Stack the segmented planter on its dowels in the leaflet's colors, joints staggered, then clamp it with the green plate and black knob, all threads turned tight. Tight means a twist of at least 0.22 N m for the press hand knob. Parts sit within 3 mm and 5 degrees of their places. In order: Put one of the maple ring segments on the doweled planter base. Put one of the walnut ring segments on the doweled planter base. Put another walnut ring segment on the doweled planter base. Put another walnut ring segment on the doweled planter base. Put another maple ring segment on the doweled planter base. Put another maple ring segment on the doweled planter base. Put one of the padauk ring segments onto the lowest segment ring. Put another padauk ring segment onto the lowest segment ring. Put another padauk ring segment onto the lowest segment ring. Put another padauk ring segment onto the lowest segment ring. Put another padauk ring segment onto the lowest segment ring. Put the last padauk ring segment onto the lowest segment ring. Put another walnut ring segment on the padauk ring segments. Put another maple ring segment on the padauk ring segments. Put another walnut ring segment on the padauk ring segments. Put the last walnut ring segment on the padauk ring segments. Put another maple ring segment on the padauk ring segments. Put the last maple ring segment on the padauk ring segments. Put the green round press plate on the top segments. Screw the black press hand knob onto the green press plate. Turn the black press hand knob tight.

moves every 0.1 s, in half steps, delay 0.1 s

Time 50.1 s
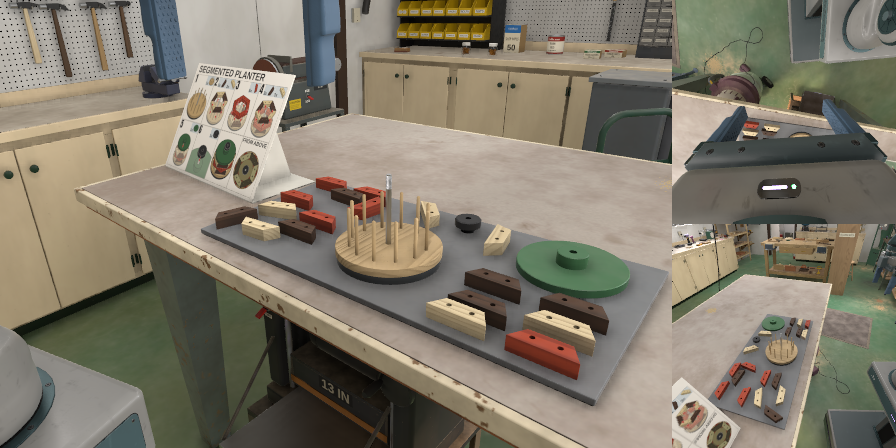C524 R479510337500600500410500544110e397459307

hold
B503500495
B512500483
B523499466
B534498449
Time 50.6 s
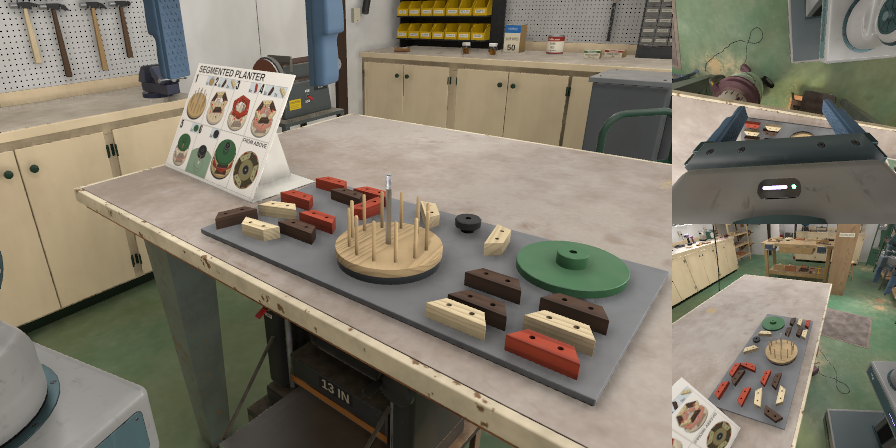C524 R480510337500600501412500547110e397459308

R502500502 B542498438
B547497432
B548497429
B547497430
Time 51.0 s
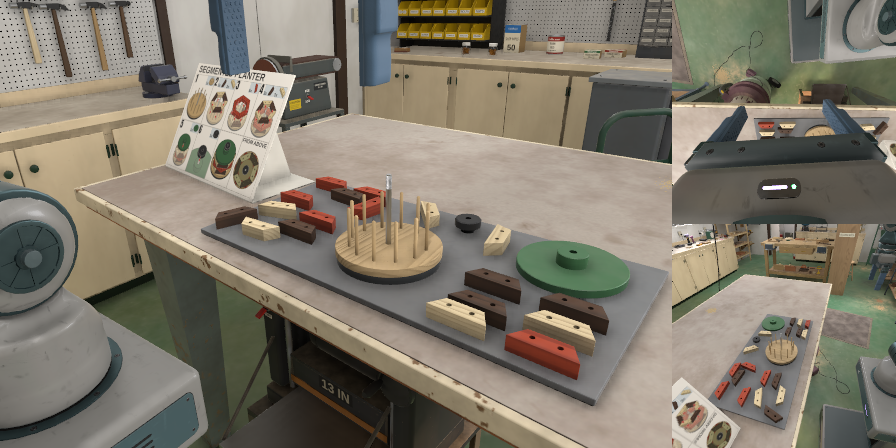C524 R490510336500600500422500562110e402459322

B543497439
B536498449
B526499464
R498500498 B514499481
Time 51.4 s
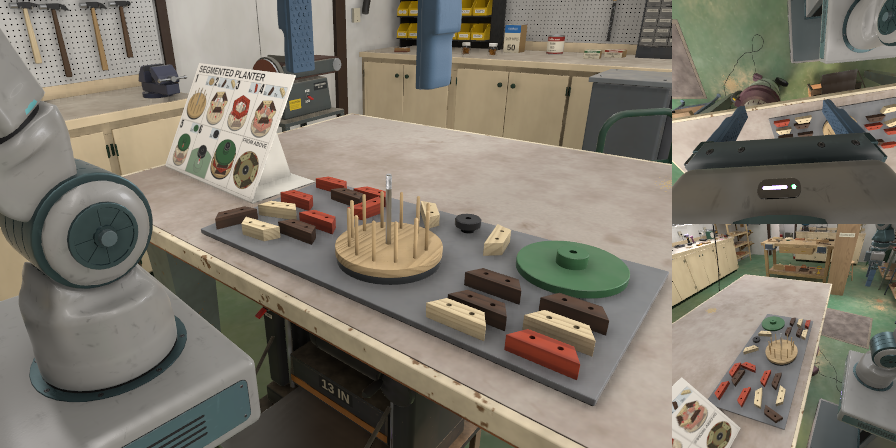C524 R499510335500600500434500575110e410459337

R498500498
hold
hold
hold
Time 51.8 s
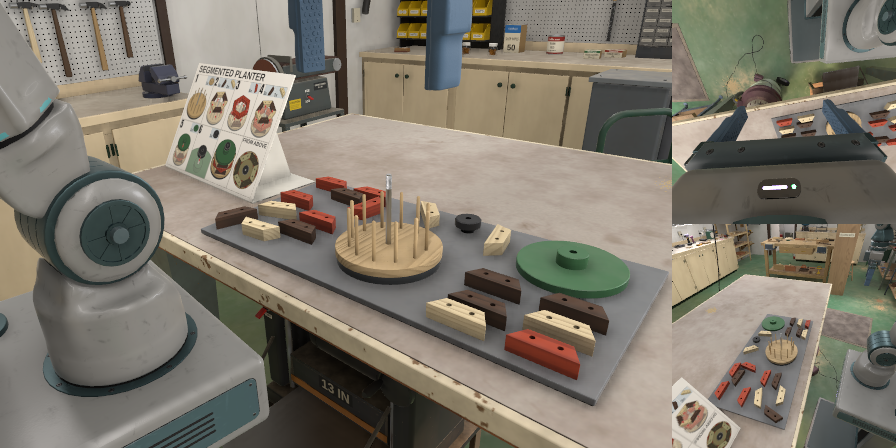C524 R500510334501600500435500576110e413459339

hold
hold
R510500510498508502500 B500500500
R525502523497518505500
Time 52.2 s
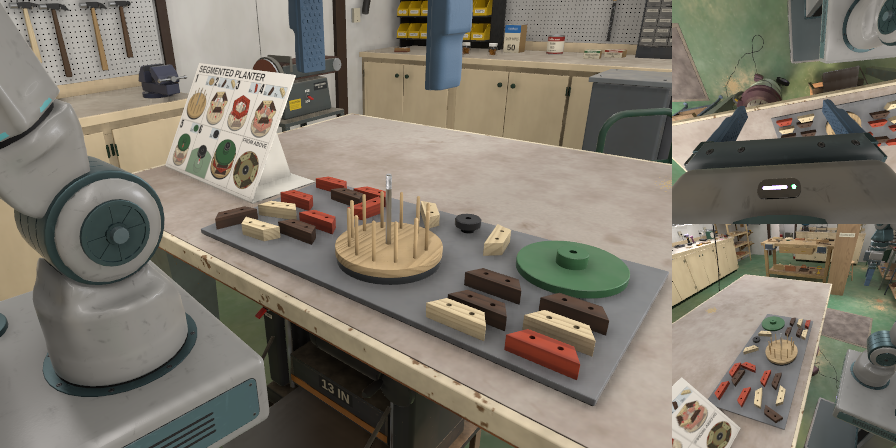C524 R500510334500600500435500576110e412459339

R550508544493534508500
R570516561492548512500
R585534574493560516500
R592552578494564518500
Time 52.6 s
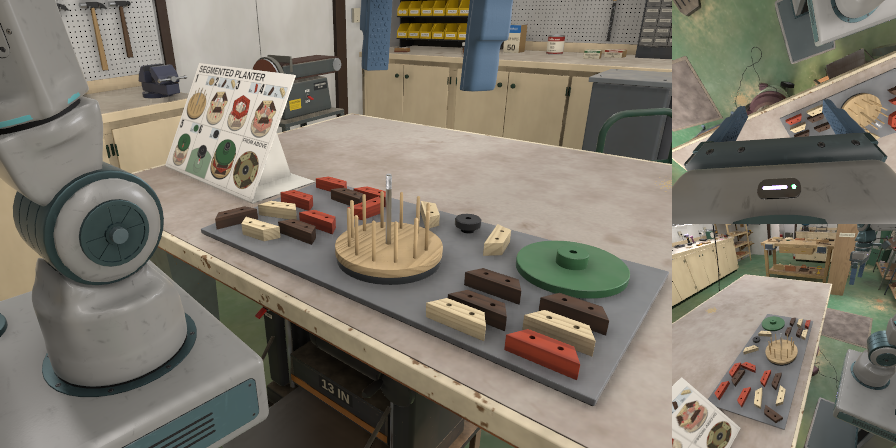C524 R512513344493600497459500591110e426454353

R592566578496566517500
R593574580497566517500
R593580580499566516500
R595584582504568518500
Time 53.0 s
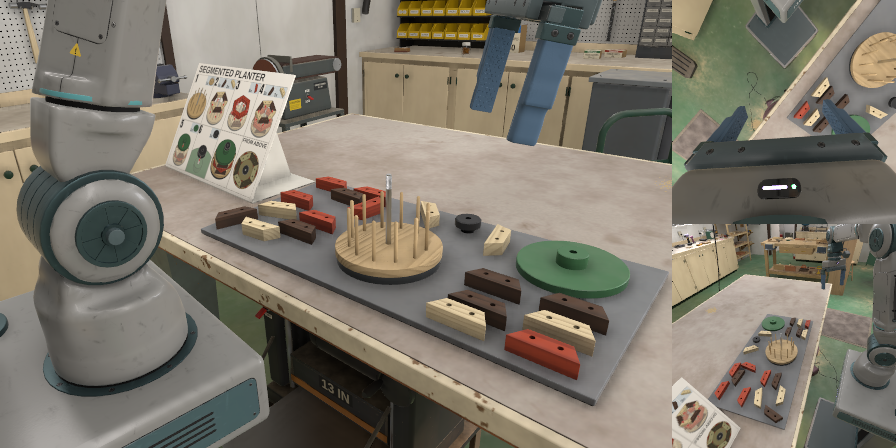C524 R532526361479598501506500600110e457457382

R595584582506568517500
R595584580508566517500
R581584571509558514500
R563584556508546510500e572568519
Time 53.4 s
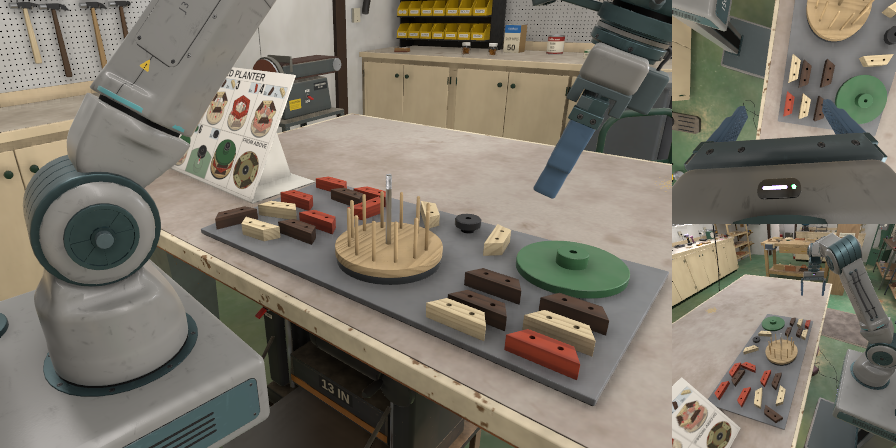C524 R552544377470594517552501586110e485473396

R538580535507530505500e547550517
R518580517504514501468
R505580505502506500500
R502580502500502498460
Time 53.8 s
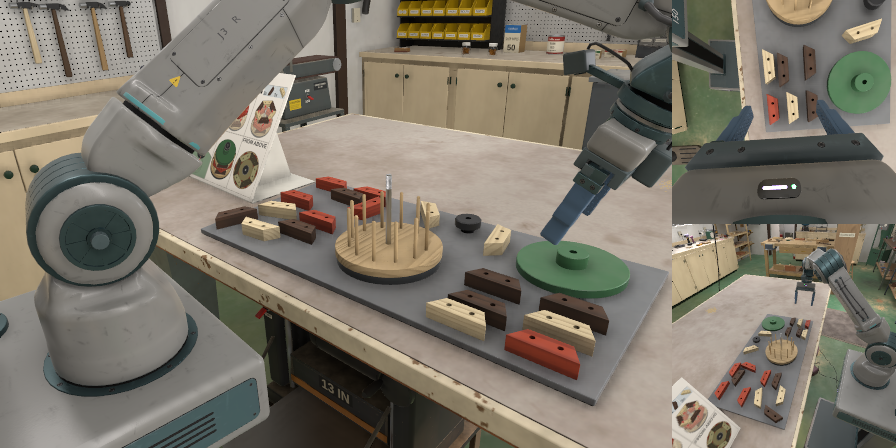C524 R559562384470592526567501575079e497485399

R500576500500500498468
R498570500
R498552498
R500534500
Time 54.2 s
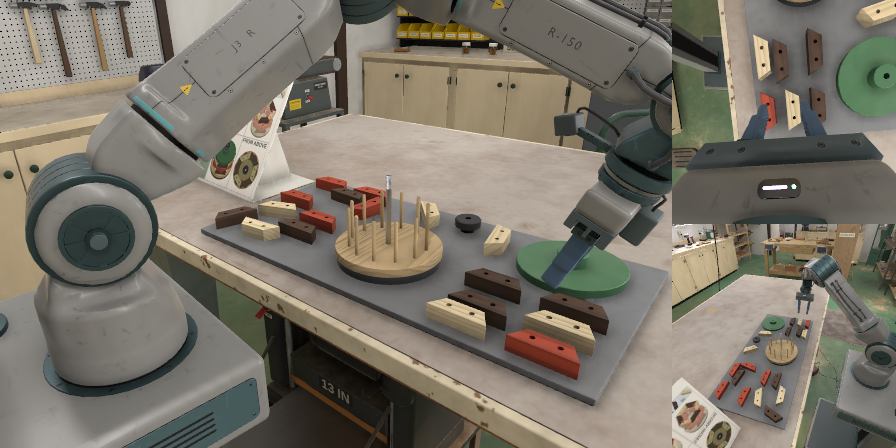C524 R559578384471592526567500574046e501491400

R500518500
R500510500
R500504500
hold
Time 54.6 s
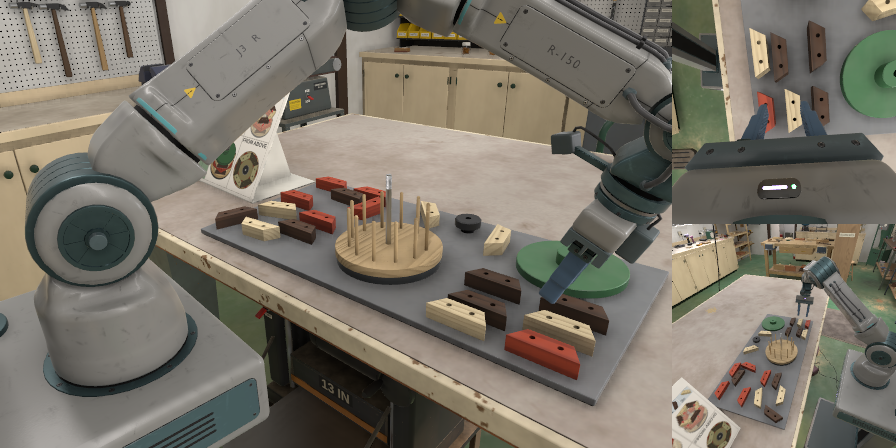C524 R559581384471592526567500574046e502492401

R500500500
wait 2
R504504501
R511510502500500500497
R515522505e517524503
R517532504502498500500e519530504
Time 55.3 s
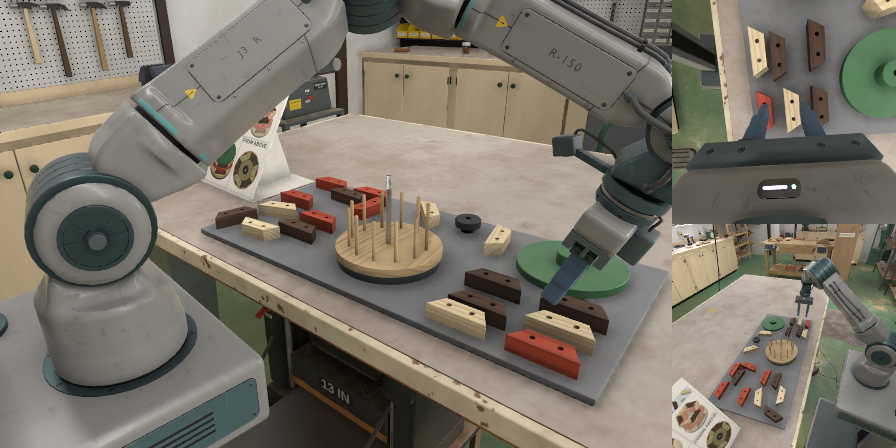C524 R560582384471592526567500574043e503494400

R515544505
R511552502
R504550501
R502544502
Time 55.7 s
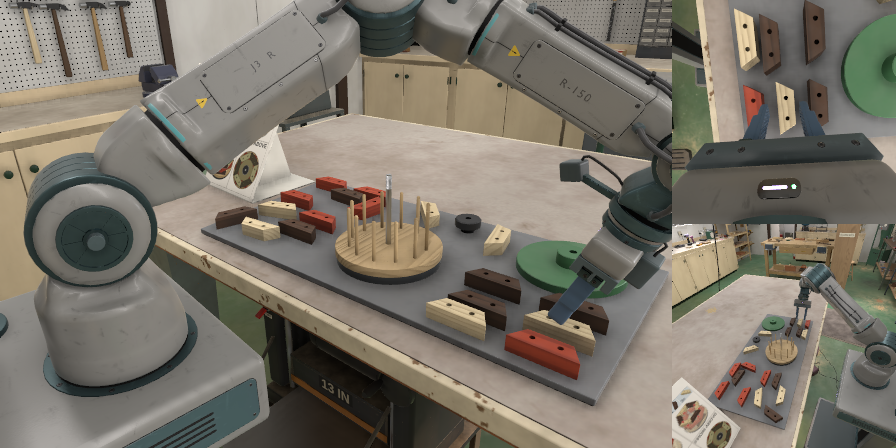C524 R563591385471592526566500575043e507500401

R500530500
R500518500500500500475
hold
hold
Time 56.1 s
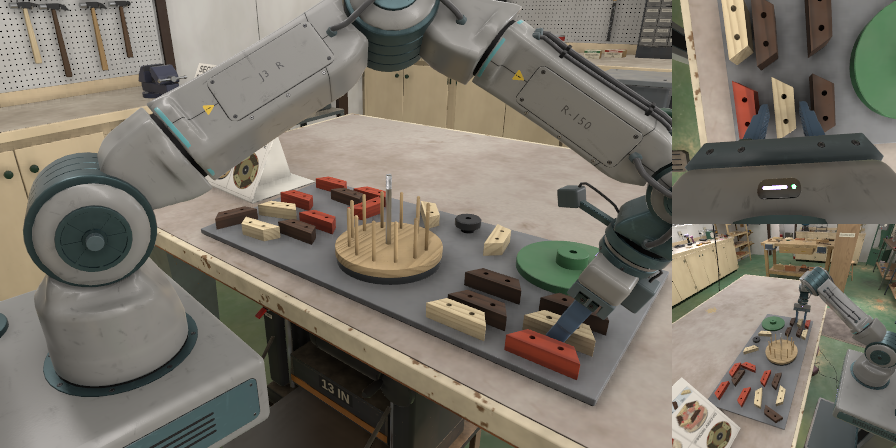C524 R564598385471592526566500575043e509504401

R500500500
hold
R500492500
R500480500
R500458500
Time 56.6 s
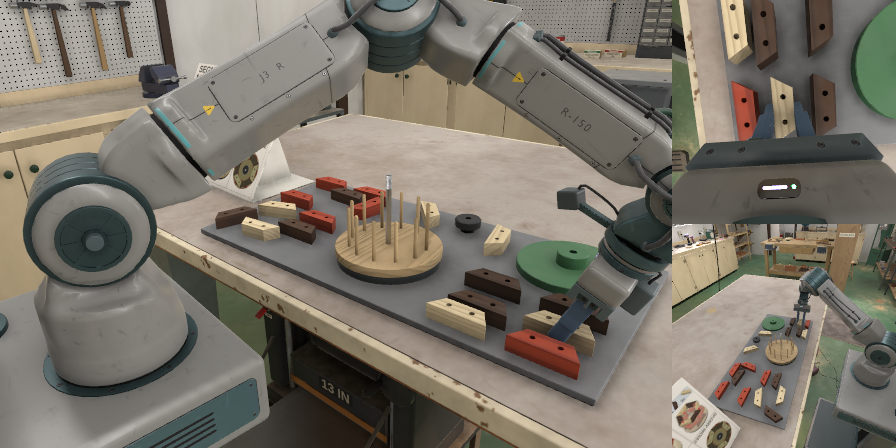C524 R564598385471592526566500575027e509504401

R498438500
R492422510500490500500e473464508
R482416522500478500500
R461420547500454500500
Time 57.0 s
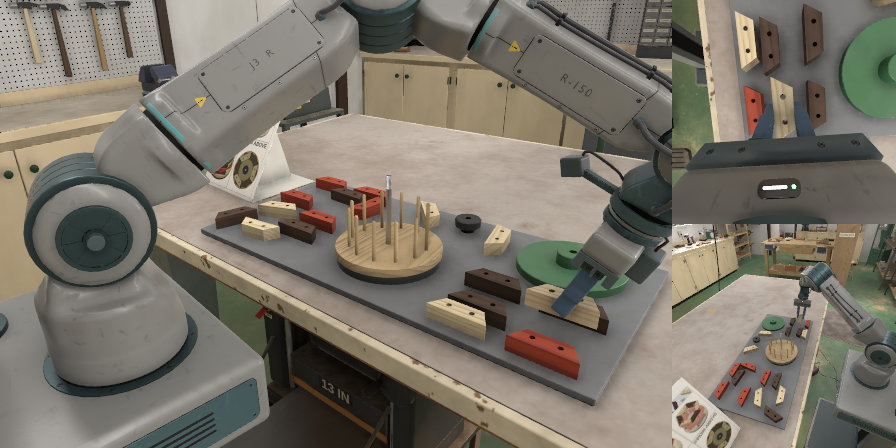C524 R563586385470592526564499577027e505497401

R441426570500430500500
R425446590498412500500
R415466602498402502500
R412484605500398502500e416466559
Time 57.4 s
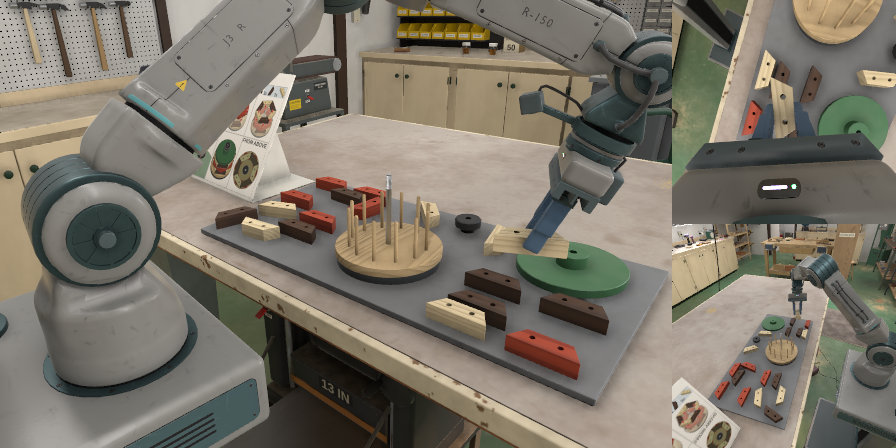C524 R552571399463592510524499597027e493487408

R412494605500396502500
R417498600500402500500
R425500590500412500500
R444500565500434500500
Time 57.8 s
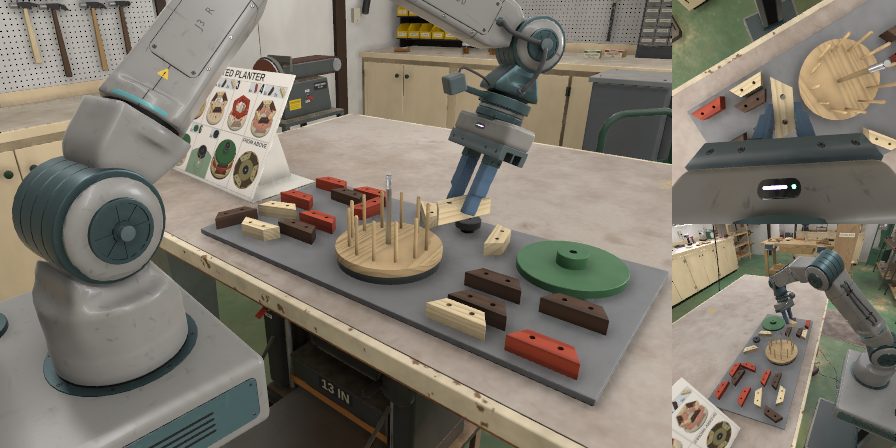C524 R535569421466592482452500588027e475480419

R464500542500456500500
R484504522500478502500
R495508507
R500510500
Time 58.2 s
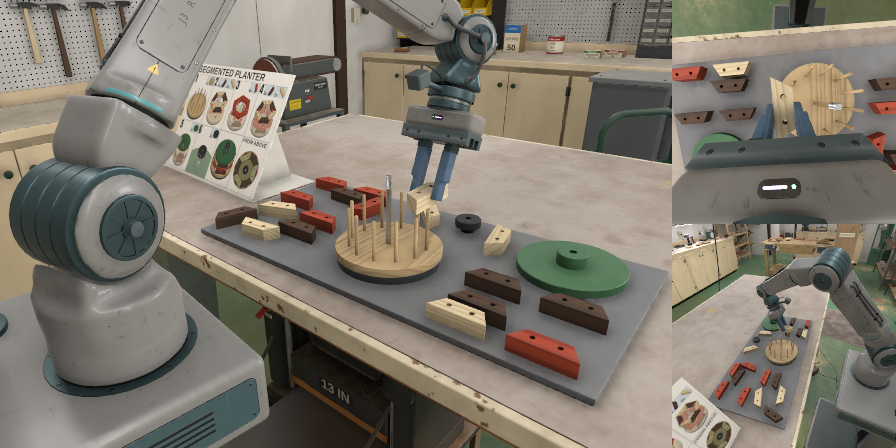C524 R526569432474592470424500565027e467477422

R500506500
R498504500
hold
R500502500
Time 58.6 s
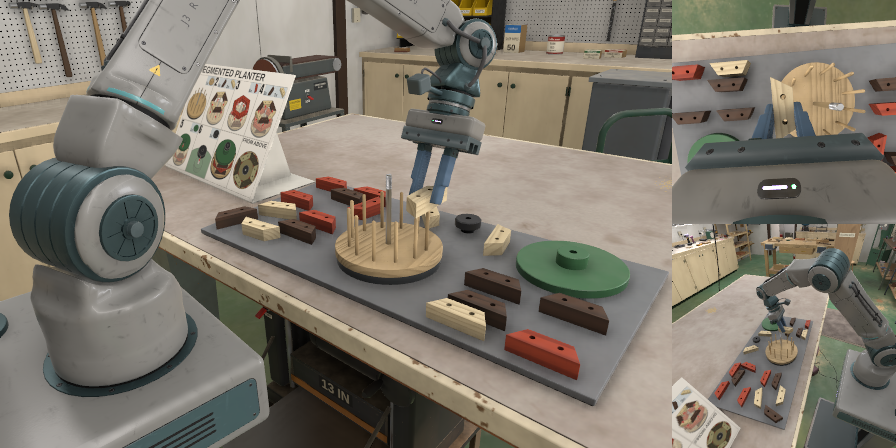C524 R526571432474592471424499565027e467478423

hold
hold
R500502502
R499502504500498500500
R499502504
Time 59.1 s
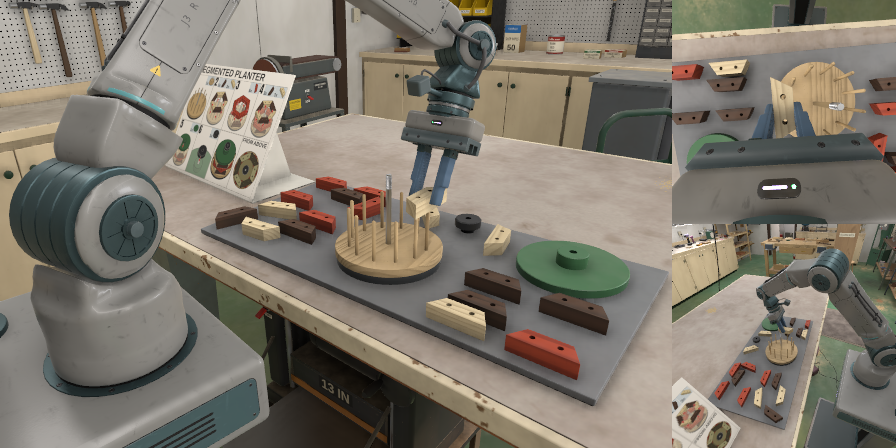C524 R526571432474592471424499565027e468478423

R498504502
R498510502
R500514500
R500516500
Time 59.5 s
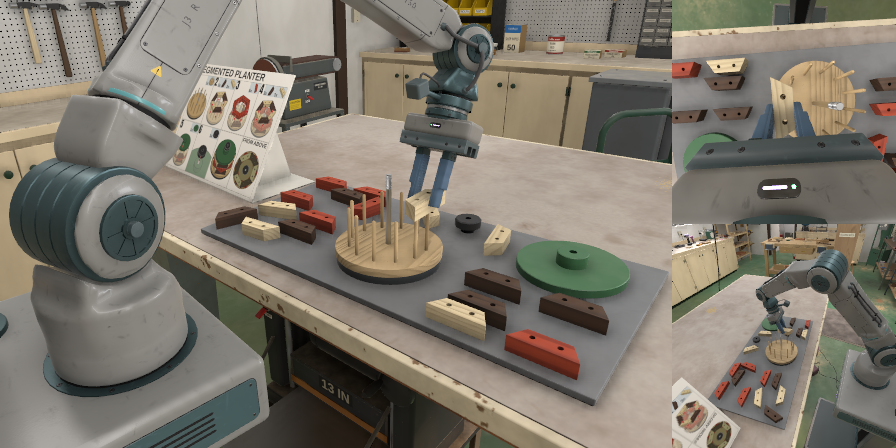C524 R526573433474592470424499565027e468478423

R500520500
R500530500e501512514
R500540500
R500550500
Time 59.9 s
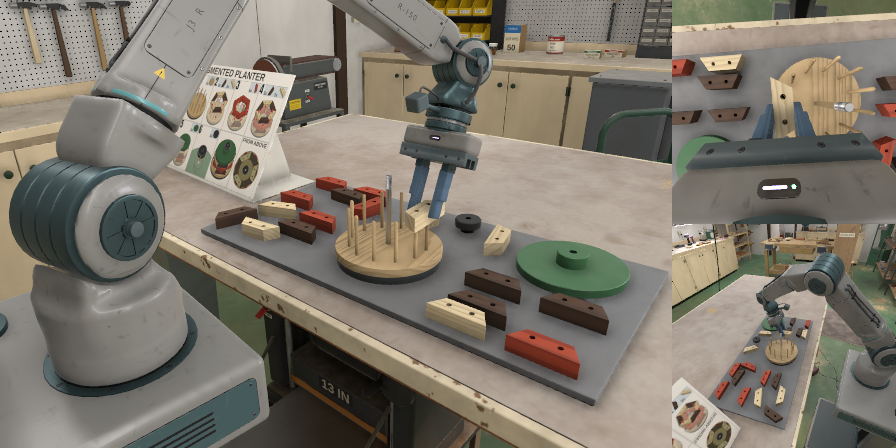C524 R526578433474592470424500565027e469480425

R500554498
R500550498
R500542500
R500528500
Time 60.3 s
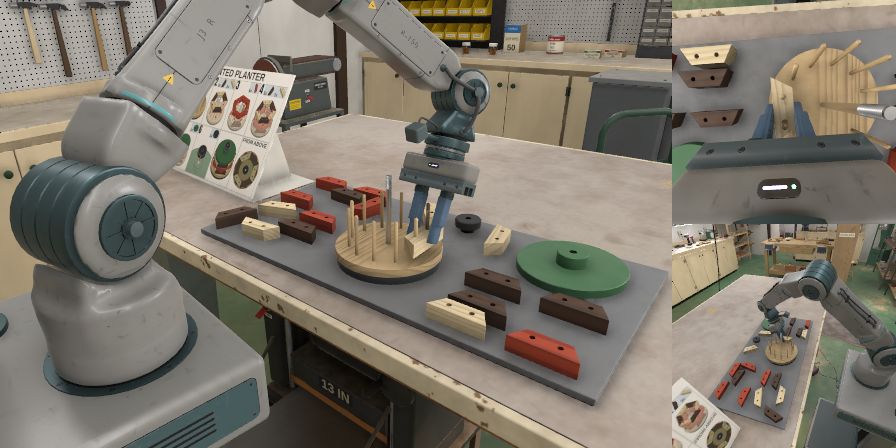C524 R526589432474592470424499565027e471485429

R500512500
R500502500
R500502500
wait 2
R500502500500498500511
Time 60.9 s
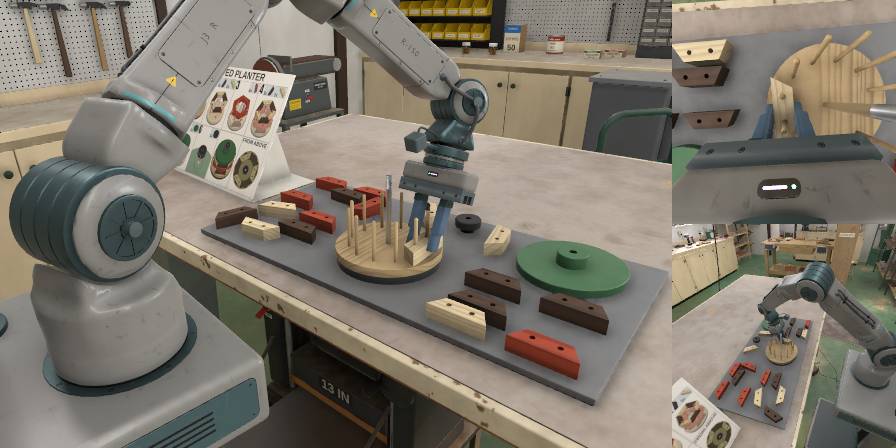C524 R526591433474592470424500565027e472487430

hold
hold
hold
R500488500
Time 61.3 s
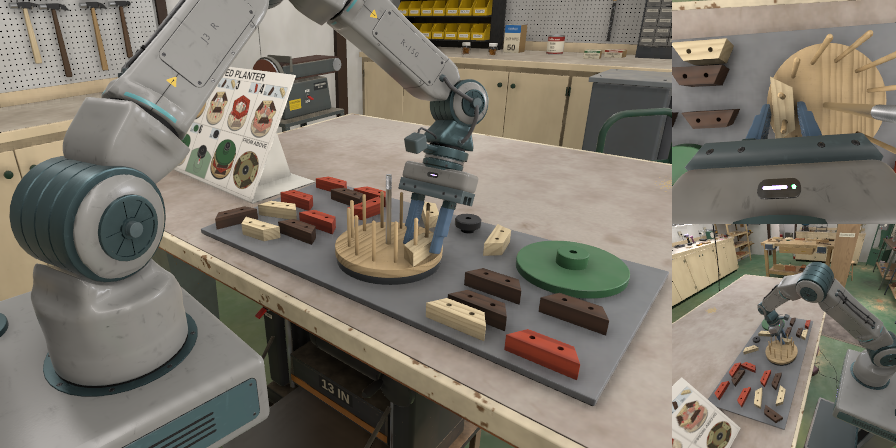C524 R526592433474592470423500564038e472487430

R500470500
R500440500
R500410500
R507406494500494500500e476464472
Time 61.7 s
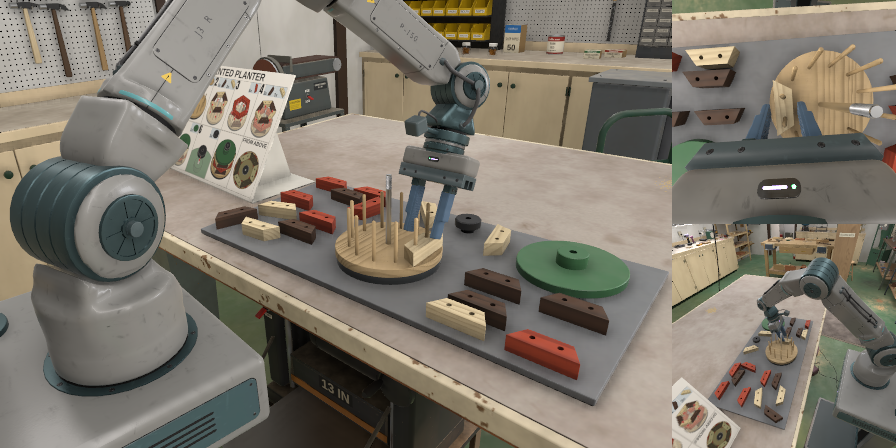C524 R526583433474592470423500564038e471484428

R519428486500484500500e485474479
R540458469500464500500e501486484
R566484447500440500500
R587498430500420500500
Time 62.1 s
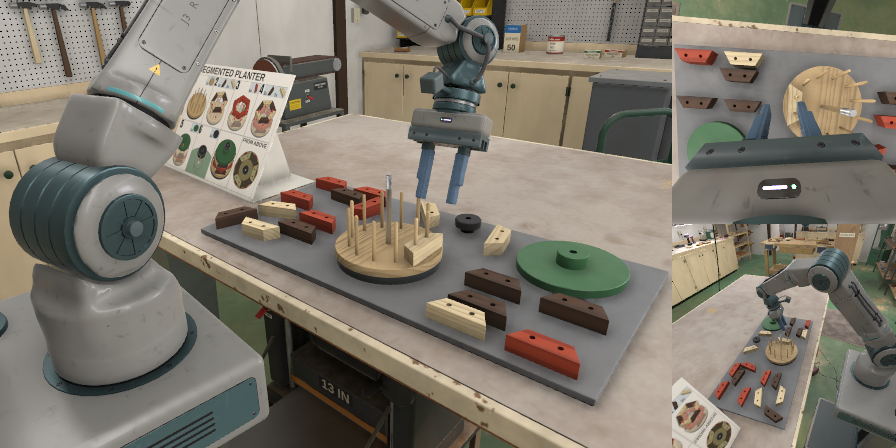C524 R532570428481592466413500549038e468478423

R602502421502406500500
R609510415502400500504
R610526413502398500500
R607542418502402498504
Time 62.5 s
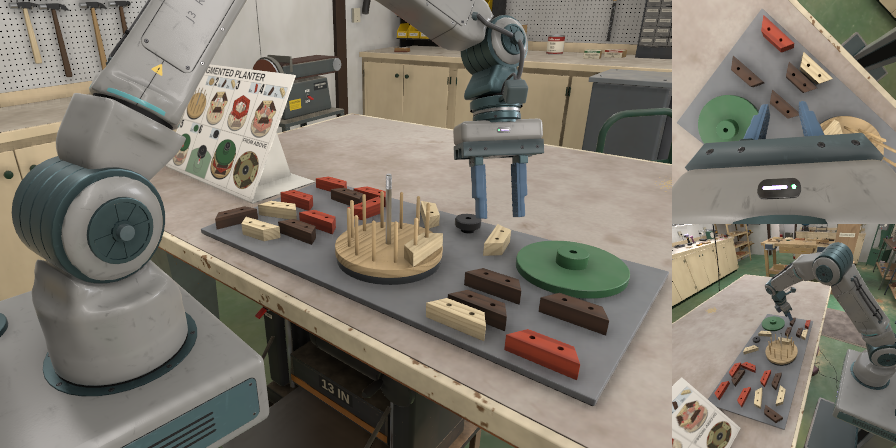C524 R553571411506592462401499483042e473475415

R598556424502410498500
R577554439500426498500
R552540458500450498500
R530524477502472498500e521508481
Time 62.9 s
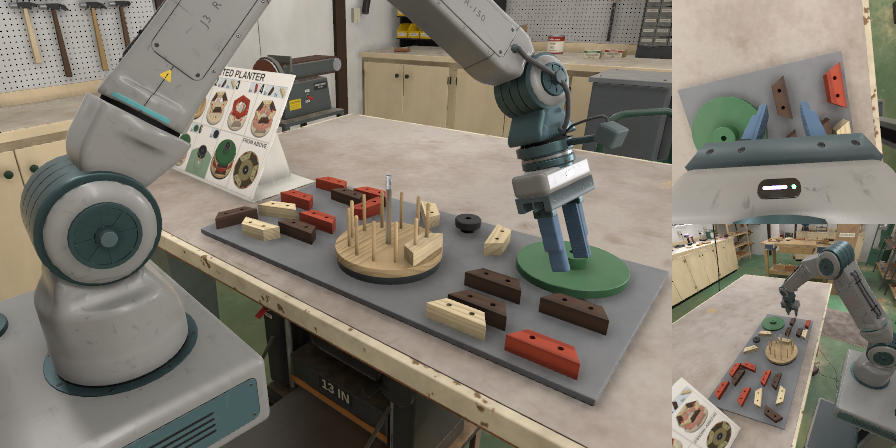C524 R571581396526592471427499431046e484476404

R512514491502488500500
R502508500
R500504502
hold
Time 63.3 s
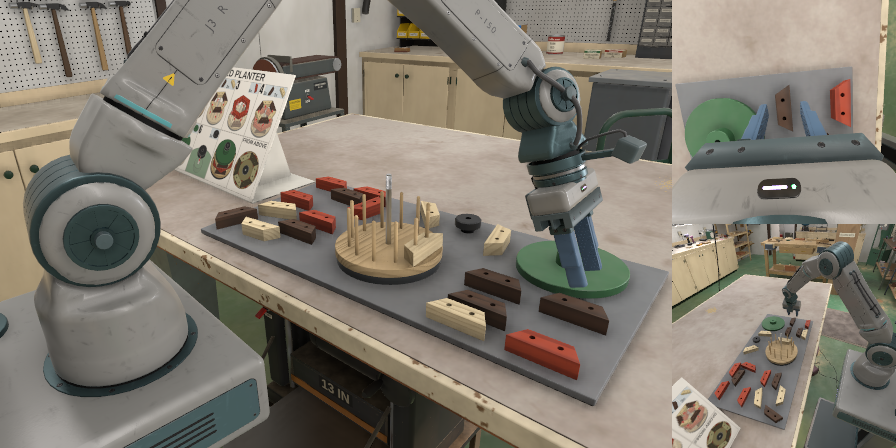C524 R574584394528592474433500425046e487477401

hold
hold
R497512503
R495528505500500498500
R495544505
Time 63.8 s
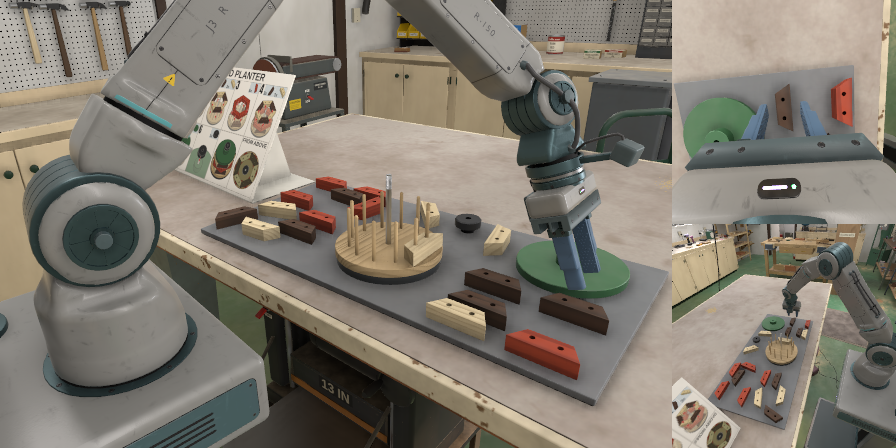C524 R573586394529592474433500426046e487478402

R495550505
R497548503
R500538500
R500526498
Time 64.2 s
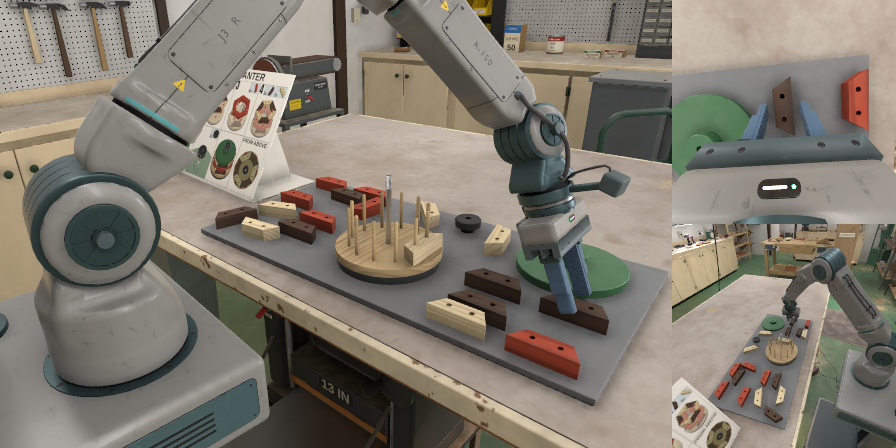C524 R572596395529592474433500425046e490482405

R500514498500500500472
hold
hold
hold
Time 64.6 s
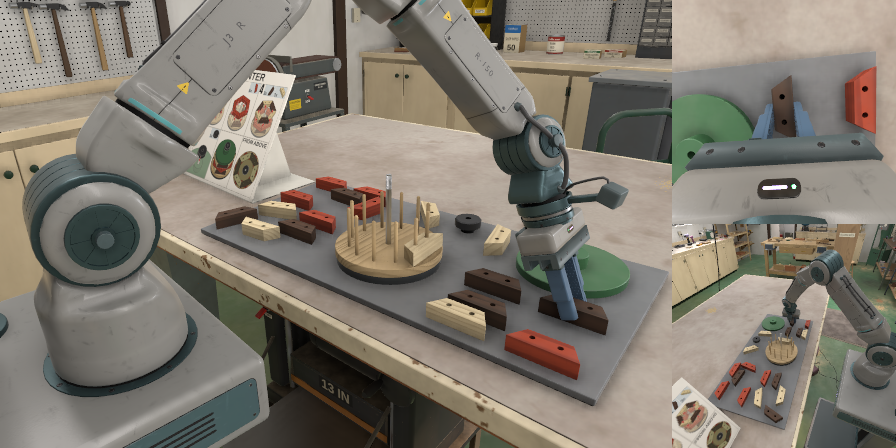C524 R573598395529592474433500425027e491484406

R500498500
R500486500
R500468500
R497438503
R489410506500498500500
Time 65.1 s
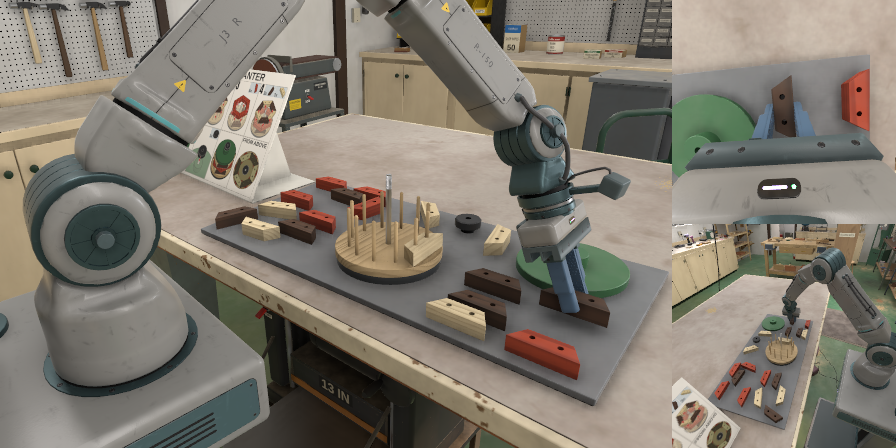C524 R572594395529592474433500425027e490482405

R467394517500492500500
R441394529500484500500e413432476
R412412545500476500500
R389438556498472500500
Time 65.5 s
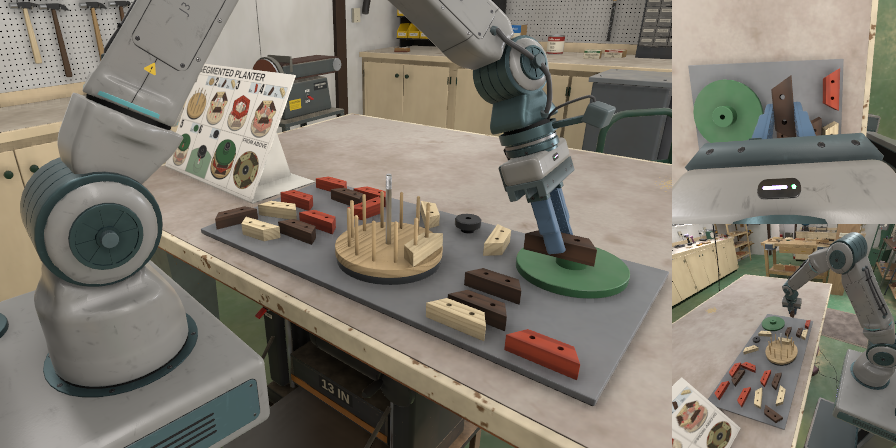C524 R564573400532592477440501420027e477470400

R378466559498470500500
R376488561500468502500
R376502561500468502500
R378508561500468500500
